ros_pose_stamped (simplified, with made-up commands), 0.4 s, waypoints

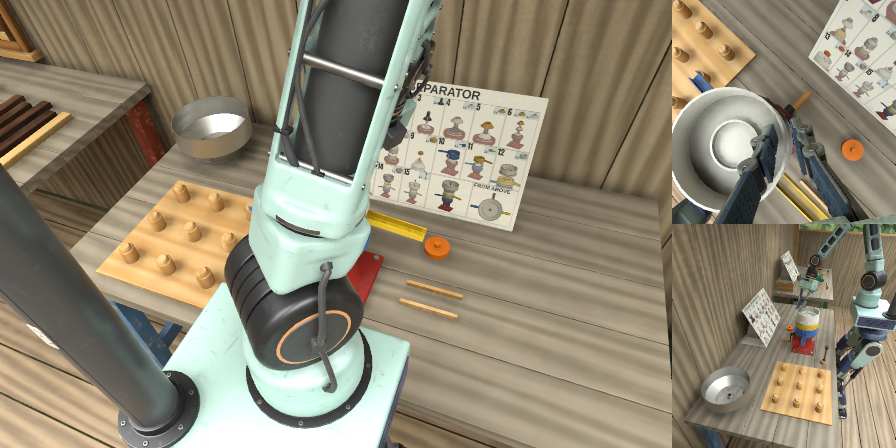R 429 85 265, 21 32 -93, 86 -52 2, 20. Base. Camera -175 -155 815, 61 30 -73, 37 -92 -7
pose: {position: {x: 0.4290, y: 0.0853, z: 0.2645}, orientation: {x: -0.854, y: -0.483, z: -0.171, w: 0.088}}
gripper: {position: 0.0200}
base: {forward: 0.0000, left: 0.0000, turn_left: 0.000}

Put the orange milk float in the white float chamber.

pose: {position: {x: 0.4332, y: 0.0786, z: 0.3187}, orientation: {x: -0.849, y: -0.495, z: -0.162, w: 0.087}}
base: {forward: 0.0001, left: 0.0000, turn_left: 0.000}
